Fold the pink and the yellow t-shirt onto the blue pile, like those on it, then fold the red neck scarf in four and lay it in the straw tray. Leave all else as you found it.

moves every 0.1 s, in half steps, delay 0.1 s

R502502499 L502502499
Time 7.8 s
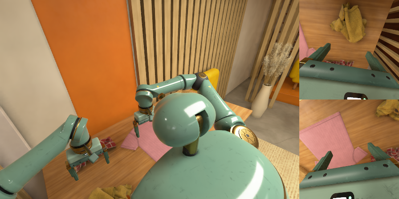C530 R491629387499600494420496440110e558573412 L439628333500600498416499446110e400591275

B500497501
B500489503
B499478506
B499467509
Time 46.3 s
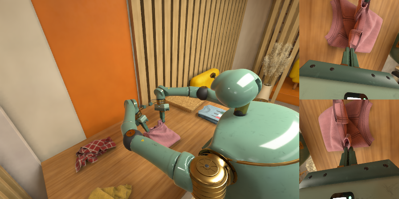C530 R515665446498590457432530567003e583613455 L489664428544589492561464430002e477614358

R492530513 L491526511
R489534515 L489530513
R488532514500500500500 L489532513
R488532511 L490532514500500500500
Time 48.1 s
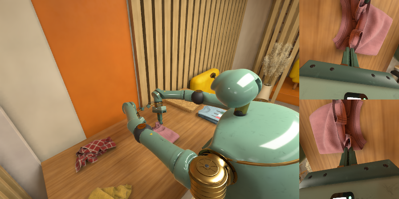C530 R511673450499590456433532567003e573615446 L485672432545589490561462430002e488615369

R500506500500500500521 L499508498502500499522
R500504500 L500504500
R500502500500500500505 L500500500500500500504
R499492508 L494492502
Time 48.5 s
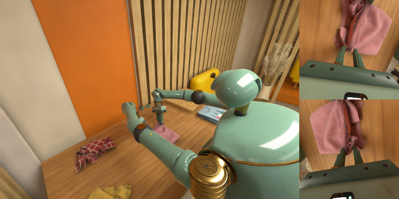C530 R511672450499590456433532567029e572614446 L485671432546589491560462430029e487615369

R496480515500500500505 L486484505498500501506
R497474517 L485474503e556476541
R502472516503500500500e476480473 L486468500501502502500e516476513
R504476509506500501500e522480524 L485474493505504504500e455478468
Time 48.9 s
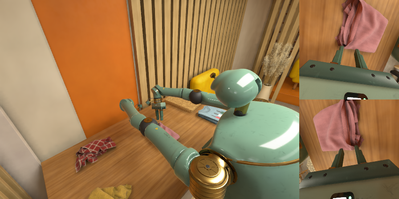C530 R511666454499590456433532567034e568611441 L482665433545589491561462430035e494611374

R507484500508500504500e557480560 L490484485506506505500
R512486496509498506500e562484556 L494486482509506509500
R517482490512498506500 L495482472511506509500
R522476482515500507500 L493478459513508511500
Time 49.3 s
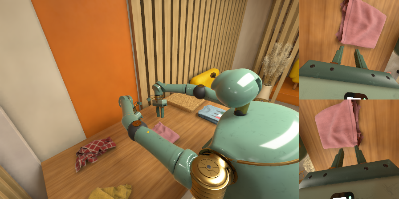C530 R513660454496593463431524568034e579606452 L480658429539592495559471425035e478607360

R530476476515500507500 L493476449513510511500
R536480472513500508500 L493478439513510511500
R542482463512498506500 L492480430513508511500
R545482453513498505500 L493480421513508511500
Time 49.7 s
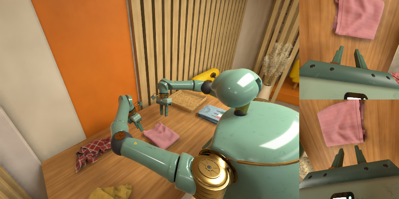C530 R519654449491596473430513570034e590604459 L478652418531595501556483419035e469605346

R551480447512500506500 L496482412511510512500
R552484449512500506500 L500484414510508510500
R533494467 L501496446
L500506483500502500500
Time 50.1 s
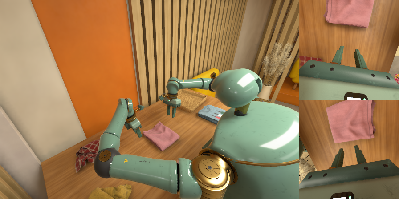C530 R529648439486597483429502571034e602602465 L478646401523597508552495415035e461604324

hold
hold
R493518473507500500504
R484530450513500501508
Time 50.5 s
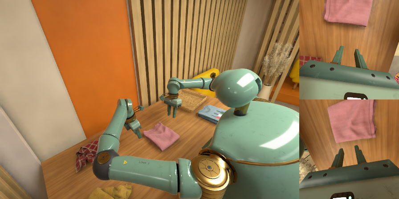C530 R529648438487598483429503571034e603602465 L478646400523597507552494415035e460604322

R483538446516498501500
R486542446516498501504
R489540449514500502500 L502508499
R491540453514500502500
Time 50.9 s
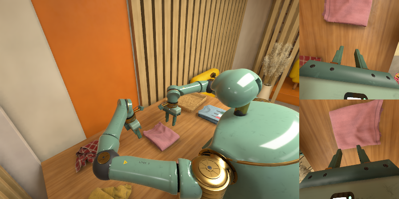C530 R525656426486599496429493570046e594604461 L478646400523597507552494415035e460604322

R494544453513500501500e467520484
R496546456510500500500
R497546461507500500500
R498546462507502500500
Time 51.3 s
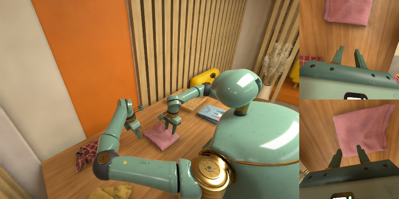C530 R524663417485599503429487569046e588607458 L478647400523597507552494415035e460604322

R502552462508502501500
R504548468508500501500
R504532482
R503516493
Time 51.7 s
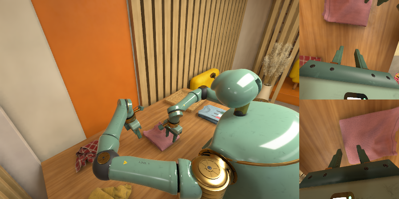C530 R525672410485599509429483569046e582611454 L478646400523597507552494415035e460604322

R502510499500500500500
hold
R500512500500500500504
R500526500500502500500
R500540500500506500500
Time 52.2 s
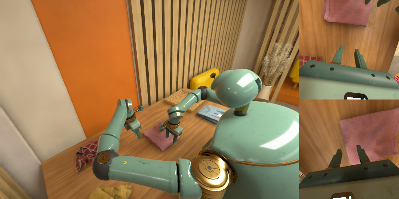C530 R525672410485598509429483569047e582612454 L478646400523597507552494415035e460604322

R500542500500508500500
R500538500498506501500
R500530500
R503526500
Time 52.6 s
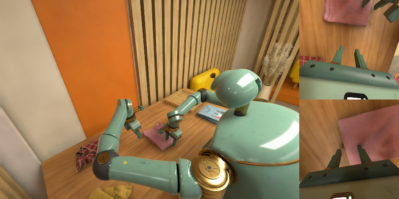C530 R524680410486599509433484572050e582617453 L478646400523597507552494415035e460604322

R503522500500500500503
R500520500500500500503
R500516500500500500495
hold
